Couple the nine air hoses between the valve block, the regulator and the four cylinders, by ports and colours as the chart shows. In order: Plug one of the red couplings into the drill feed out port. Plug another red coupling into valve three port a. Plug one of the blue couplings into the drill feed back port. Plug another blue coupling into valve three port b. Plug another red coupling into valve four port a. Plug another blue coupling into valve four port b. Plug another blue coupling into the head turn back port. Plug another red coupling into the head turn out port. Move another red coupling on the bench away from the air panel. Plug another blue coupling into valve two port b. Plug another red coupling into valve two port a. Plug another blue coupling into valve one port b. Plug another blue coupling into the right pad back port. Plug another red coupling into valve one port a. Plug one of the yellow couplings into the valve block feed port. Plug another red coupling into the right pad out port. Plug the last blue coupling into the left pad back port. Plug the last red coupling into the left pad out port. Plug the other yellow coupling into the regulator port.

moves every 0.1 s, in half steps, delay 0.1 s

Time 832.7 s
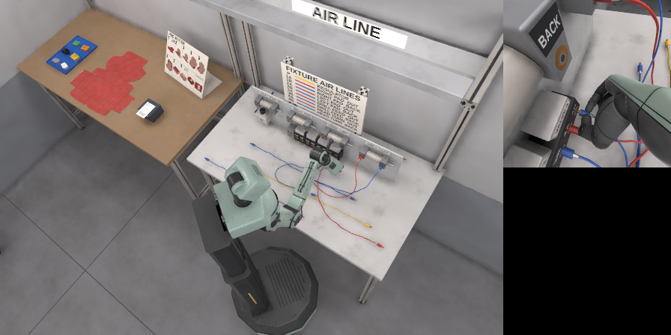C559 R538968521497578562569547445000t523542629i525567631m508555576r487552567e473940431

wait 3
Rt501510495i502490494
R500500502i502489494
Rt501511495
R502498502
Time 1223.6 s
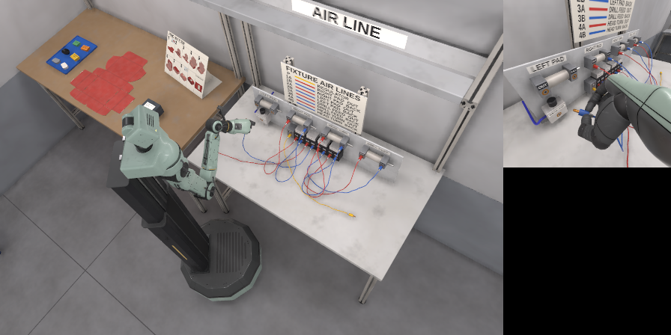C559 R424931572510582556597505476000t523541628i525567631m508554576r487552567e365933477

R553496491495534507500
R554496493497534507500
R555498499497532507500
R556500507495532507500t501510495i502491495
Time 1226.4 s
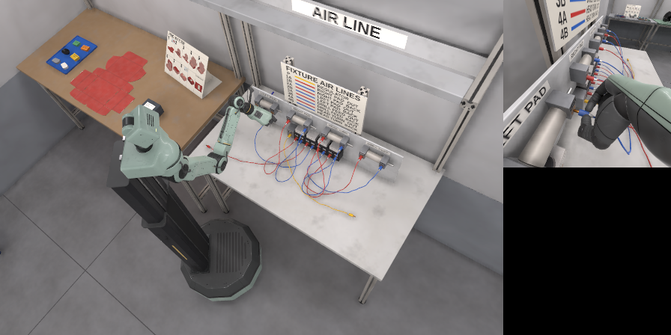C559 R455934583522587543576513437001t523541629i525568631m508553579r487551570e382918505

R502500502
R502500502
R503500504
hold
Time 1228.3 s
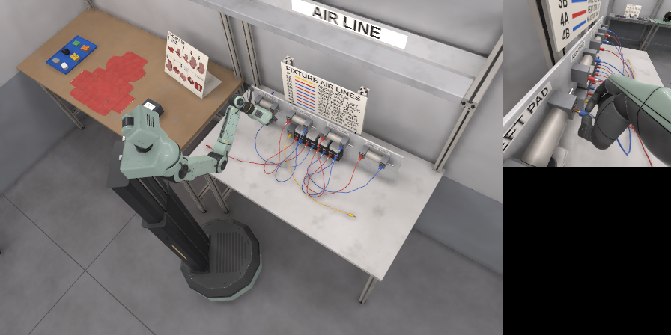C559 R455934584522587543576513437000t523541629i525567631m508554577r487552569e382918506

R503498506t502508497i501492496
Rt502509496
R505498505
hold
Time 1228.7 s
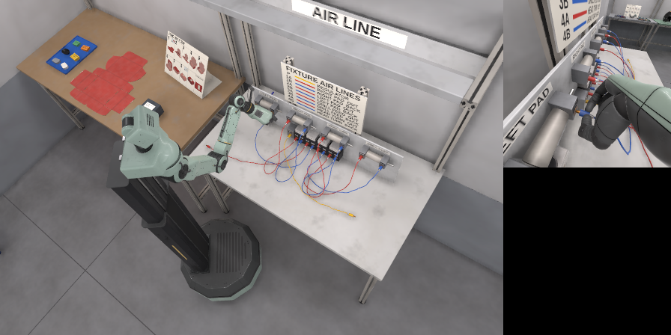C559 R455934584522587543576513436000t522541629i524567631m508554576r487552567e383918506

R505500505i502491495
hold
R503500504
hold
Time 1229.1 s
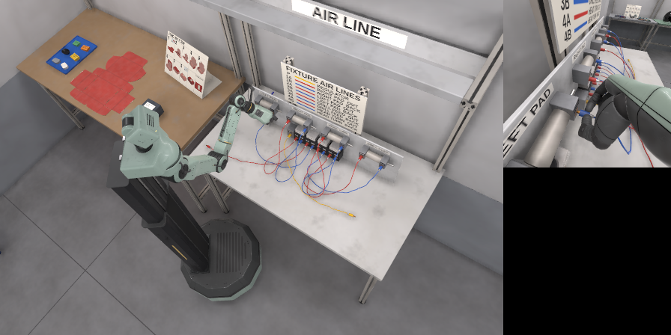C559 R456934584522587543576513437000t522541629i525567631m508554576r487552567e383917506

R503500506
hold
R505502505
hold
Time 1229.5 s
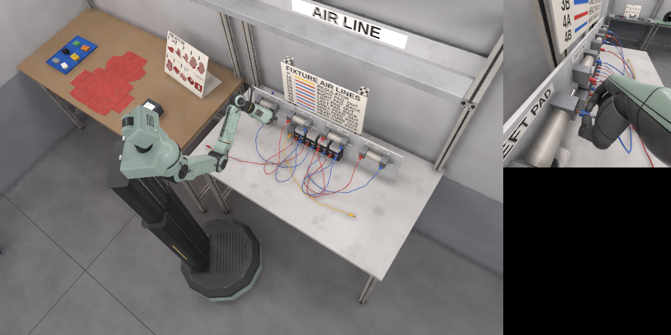C559 R456934585522587543576513436000t522541628i525567631m508554576r487552567e383917506

hold
Rt503511495i502489493
Rt504519490i503482488m500500501r500500501
R505500505t505524486i505478484
Ri505477484
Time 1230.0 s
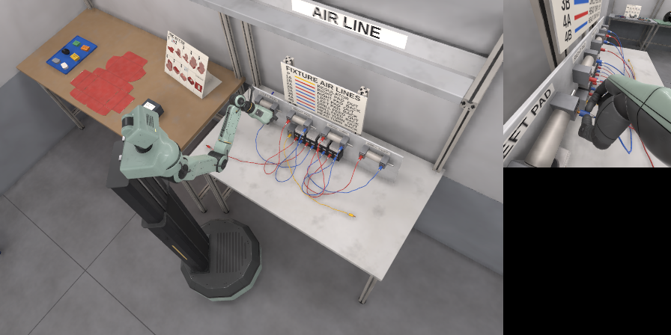C559 R456934585522587543576513437000t522542628i525567631m508554577r487552568e383917506

R505500507t505524486m500500499r500500499
hold
R505500507
R508500509
R508500511
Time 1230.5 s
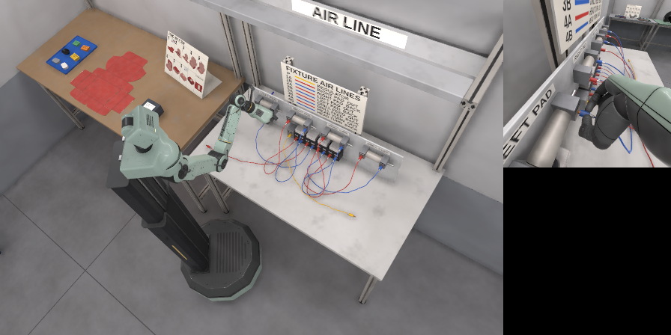C559 R456933585522588543576513437000t522542628i524567631m508554576r487551567e383917507

R508500511
R508500513
R508500511
R508500511
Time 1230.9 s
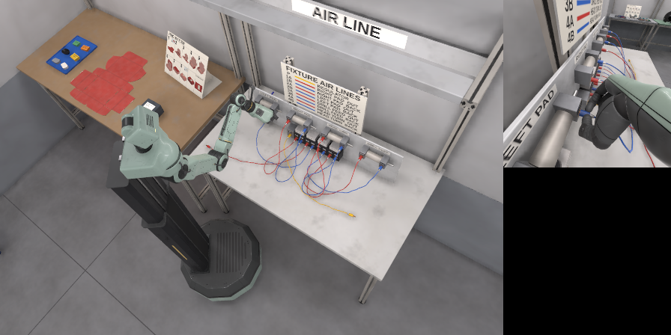C559 R457933586522588543576513436000t522542628i524567631m508554576r487551567e384916508

R508500513
R511500514
R511500516
Rt504524486
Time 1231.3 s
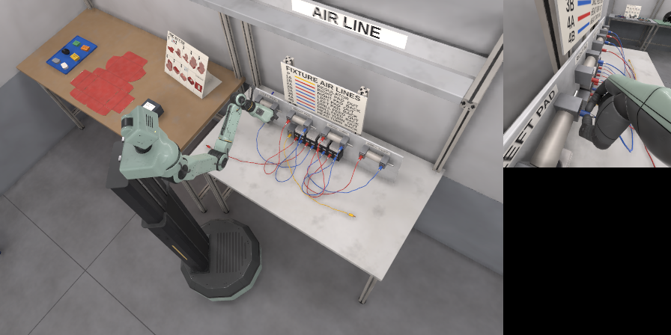C559 R457933586522588543576513436000t521542628i524567631m508554576r487551567e384916508

R513500518
R514502520
R514502520
R514502520
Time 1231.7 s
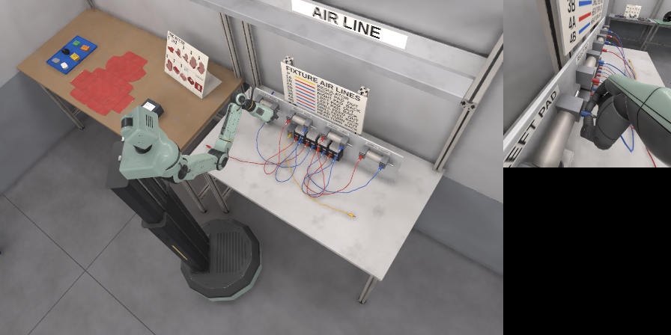C559 R457933587522588543576513436000t519542628i524568632m508554576r487551567e384915509

R514502520
R514502520
hold
hold
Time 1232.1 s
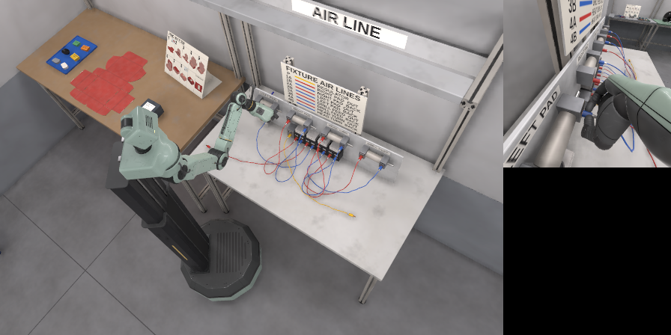C559 R458933587522588543576513436000t517543627i524568632m508554576r487551567e385915509

hold
R506502511
R501502504
R497502496
R492502491
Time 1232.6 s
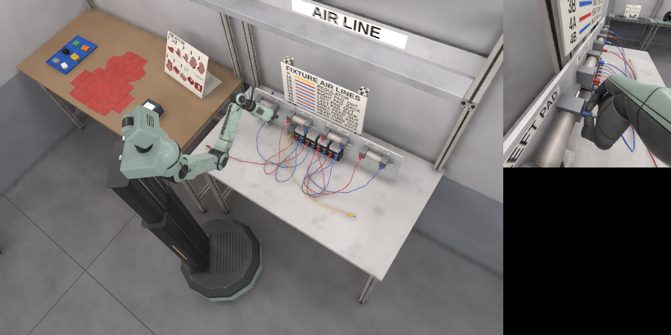C559 R457933587522587544576513436000t518542628i524568632m508554576r487551567e384916508

R492502491
hold
hold
R497500496t503513494i503487492
R498500498t499500500i500499500
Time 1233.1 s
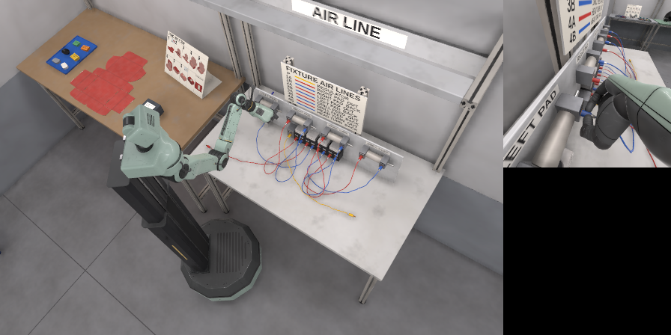C559 R457933587522587543576513437000t520542628i524567632m508554576r487551567e384916508

Rt500499500i499500500
Ri499501500
Rt500499500
Rt500498500i500502500
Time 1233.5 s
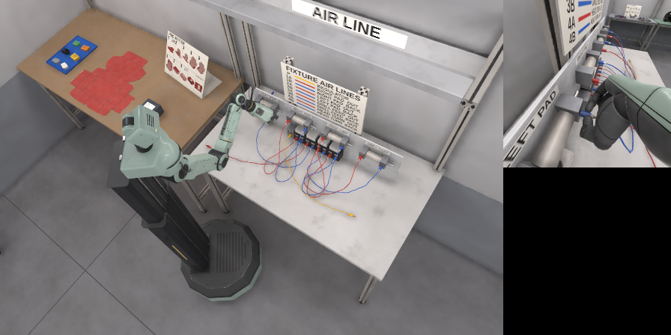C559 R457933586522587543576513437001t520541628i524569632m508554576r487551567e384916508

R500502500t500494500i499505499m500500501r500500501
Rt501491500i498511498m500499506r500498506
Rt502494500m500498509r500497508
Rt502498500i499505499m500498509r500497508
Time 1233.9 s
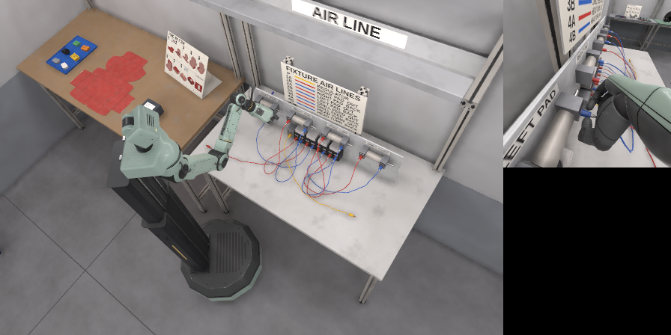C559 R457934587522588543576513437013t521533628i523579631m508552581r487549573e384916508

R500498498t501501500i500499500m500500507r500499506
R497488494i500498500r500500504
R494474487500498500500i500499500m500501503
R488460476500492500500t501501500
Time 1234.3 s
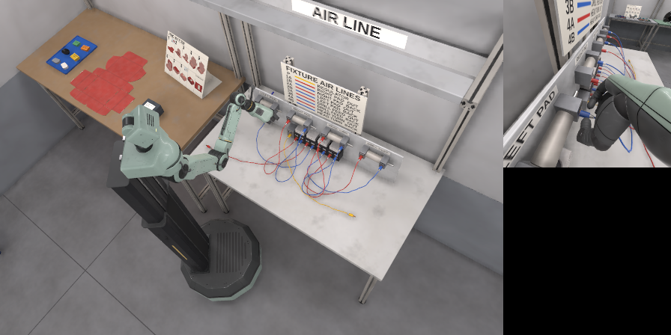C559 R456931585521587544577513437012t521534628i523578631m508552589r487548579e384916507

R482454465498486498500r500500501
R474462458500478498500
R465476459500470498500
R447490473500468498500
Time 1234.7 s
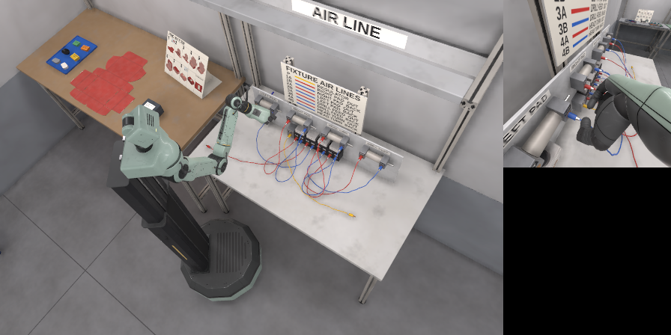C559 R450923577515587546586511451012t522535628i523578631m508553589r487548580e381921500

R431500490500470498500
R421504503500472498500
R415504513500472498500
R413504515500472498500
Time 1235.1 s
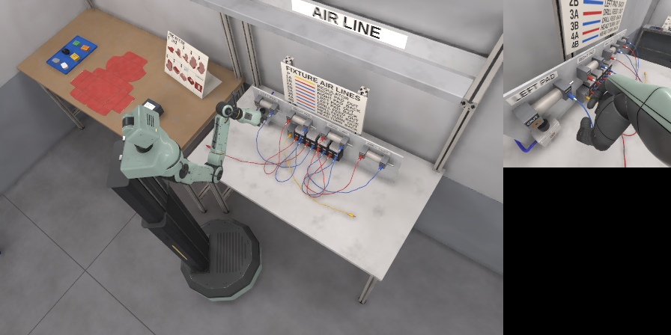C559 R432923577506587549595509471012t522535628i523578631m508553589r487548580e373927493

R415504515500472498500
R415504511500472498500
R414506507500470498500
R419512500500470500500
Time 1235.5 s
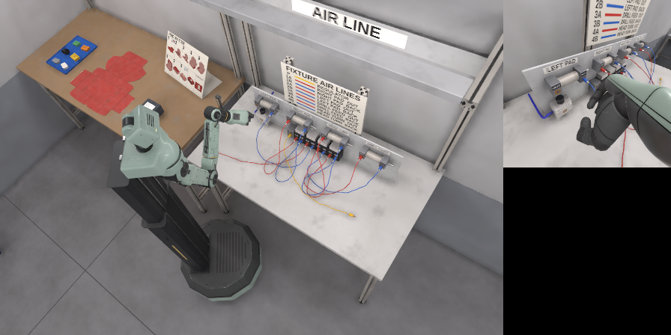C559 R413924580498587548600506492012t522535628i523578631m508553589r487548580e366930488

R422520495500468500500
R426530493500468498500
R427538490500468498500
R429546488500470500500
